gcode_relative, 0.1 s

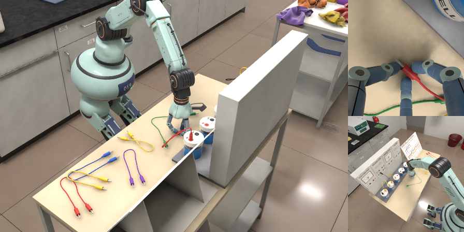R 487 -264 13, 0 0 -100, 3 -100 0, 20, tips 0 -19 145, 17 9 145, -14 9 145. Base. Camera 1004 -1303 984, -37 70 -61, 88 48 2

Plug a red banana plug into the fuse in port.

G91 G1 X0.3 Y-0.3 Z2.7 A0.0 B0.0 C0.0 S21.4
